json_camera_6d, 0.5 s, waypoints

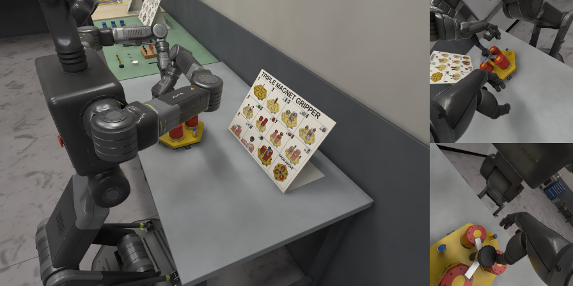R -198 -135 1137, 0 76 65, -72 45 -53, 69, tips 3 9 123, 23 92 125, 6 92 125, -10 41 66, -21 39 59. L -237 -289 1324, 0 76 65, -29 -62 73, 38, tips 15 -20 124, 24 -74 125, 6 -73 125, -10 -40 66, -22 -39 60. Base. Camera 1597, 0 -76 -65
{"right": {"position": [-0.198, -0.135, 1.137], "rotation": [0.694, 0.467, -0.548, -0.720, 0.446, -0.531], "gripper": 0.069, "thumb": [0.003, 0.009, 0.123], "index": [0.023, 0.092, 0.125], "middle": [0.006, 0.092, 0.125], "ring": [-0.010, 0.041, 0.066], "little": [-0.021, 0.039, 0.059]}, "left": {"position": [-0.237, -0.289, 1.324], "rotation": [-0.956, 0.190, -0.223, -0.293, -0.619, 0.729], "gripper": 0.038, "thumb": [0.015, -0.020, 0.124], "index": [0.024, -0.074, 0.125], "middle": [0.006, -0.073, 0.125], "ring": [-0.010, -0.040, 0.066], "little": [-0.022, -0.039, 0.060]}, "base": [0.000, 0.000, 0.000]}

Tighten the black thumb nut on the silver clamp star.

{"right": {"position": [-0.173, -0.139, 1.141], "rotation": [0.689, 0.463, -0.558, -0.725, 0.444, -0.526], "gripper": 0.083, "thumb": [0.021, -0.005, 0.123], "index": [0.023, 0.092, 0.125], "middle": [0.006, 0.092, 0.126], "ring": [-0.010, 0.040, 0.065], "little": [-0.022, 0.040, 0.059]}, "left": {"position": [-0.235, -0.288, 1.324], "rotation": [-0.960, 0.177, -0.217, -0.280, -0.619, 0.733], "gripper": 0.038, "thumb": [0.015, -0.019, 0.124], "index": [0.024, -0.074, 0.125], "middle": [0.006, -0.073, 0.126], "ring": [-0.010, -0.040, 0.065], "little": [-0.021, -0.039, 0.060]}, "base": [0.000, 0.000, 0.000]}
